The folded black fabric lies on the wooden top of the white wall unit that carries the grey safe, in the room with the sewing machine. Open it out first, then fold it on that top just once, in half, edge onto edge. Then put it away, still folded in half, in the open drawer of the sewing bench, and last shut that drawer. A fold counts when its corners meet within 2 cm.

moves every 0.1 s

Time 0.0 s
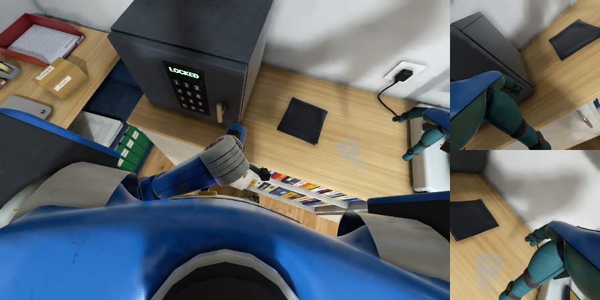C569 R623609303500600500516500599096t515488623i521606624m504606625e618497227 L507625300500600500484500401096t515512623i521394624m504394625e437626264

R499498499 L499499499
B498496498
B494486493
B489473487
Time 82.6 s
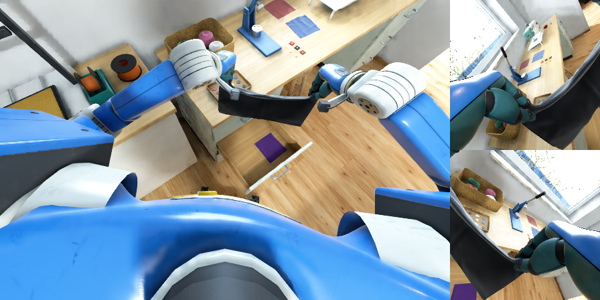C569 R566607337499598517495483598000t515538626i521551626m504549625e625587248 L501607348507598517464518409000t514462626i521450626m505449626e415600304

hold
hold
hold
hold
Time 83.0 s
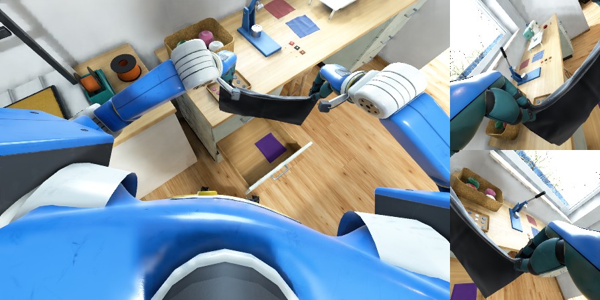C569 R566607337499598517496483598000t515538626i521551626m504549625e625586247 L501607348507598517464518409000t514462626i521450626m505449626e415600304

hold
hold
hold
hold
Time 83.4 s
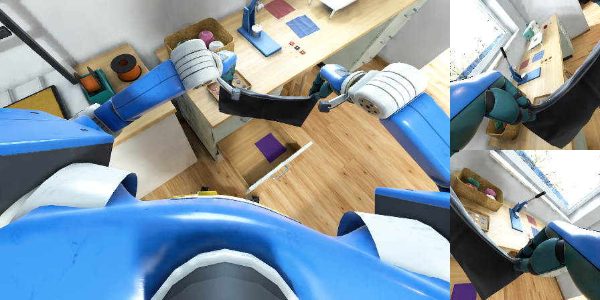C569 R566607337499599517496483598000t515538626i521551626m504549625e625586247 L501607348507598517464518409000t514462626i521450626m505449626e415600304

hold
hold
hold
hold
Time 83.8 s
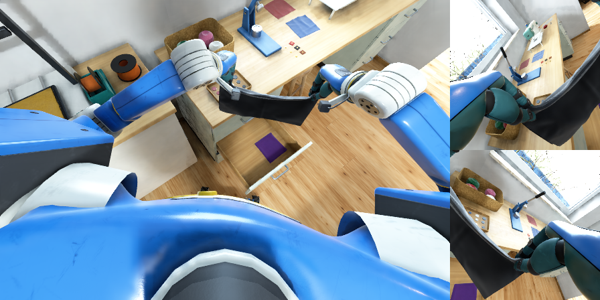C569 R566607337499598517495483598000t515538626i521551626m504549625e625586247 L501607348507598517464518409000t514462626i521450626m505449626e415600304

hold
hold
hold
hold
hold
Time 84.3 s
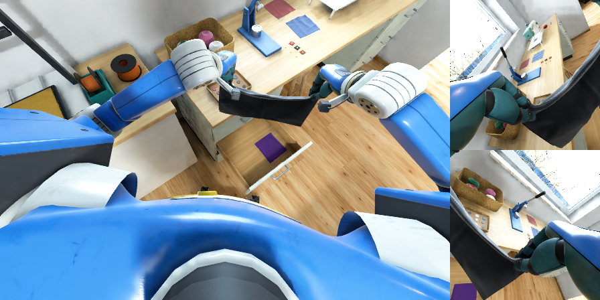C569 R566607337499598517495483598000t515538626i521551626m504549625e625587247 L501607348507598517464518409000t514462626i521450626m505449626e415600304

hold
hold
hold
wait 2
Le497494504
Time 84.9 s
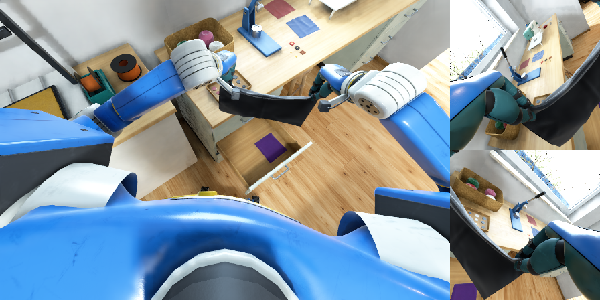C569 R566607337499599517495483598000t515538626i521551626m504549625e625587247 L501607348507598517464518409000t514462626i521450626m505449626e415600304

Le488479514
Le482464522
Le481456524
Le484454522
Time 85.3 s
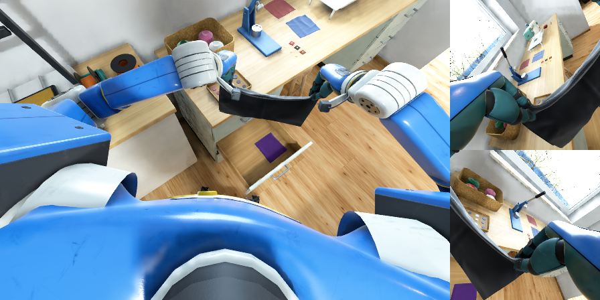C569 R566607337499599517496483598000t515538626i521551626m504549625e625586248 L501607348506598517464518409000t514462626i521450626m505449626e409588311

Le488454520
Le492452519
Le494453517
Le497456514
